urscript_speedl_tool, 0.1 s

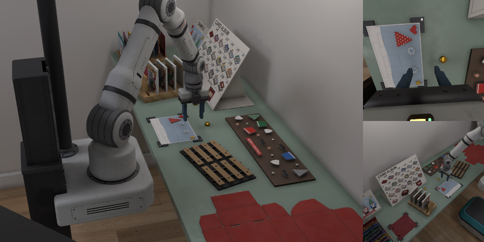R 48 978 1801, 0 100 1, 96 -1 29, 57. Base. Camera 1035, 0 48 87, 100 0 0

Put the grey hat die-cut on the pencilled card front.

speedl(in_tool([-0.251, 0.143, -0.001, -0.05, -0.04, -0.13]), a=5)
rq_move(124)
set_base([0.000, 0.000, 0.00])
